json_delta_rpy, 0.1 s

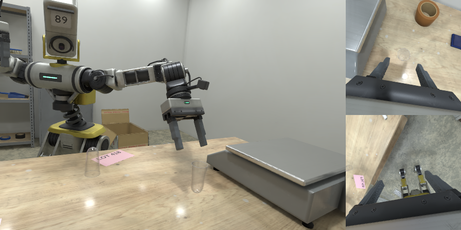R 401 45 280, 0 0 -100, 0 -100 0, 110. L 390 697 120, 36 40 -84, 75 -66 0, 70. Camera 935 765 298, -96 -22 -19, -24 97 9

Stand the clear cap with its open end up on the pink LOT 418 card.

{"left": {"position": {"x": 1.5, "y": 1.3, "z": -2.5}}}
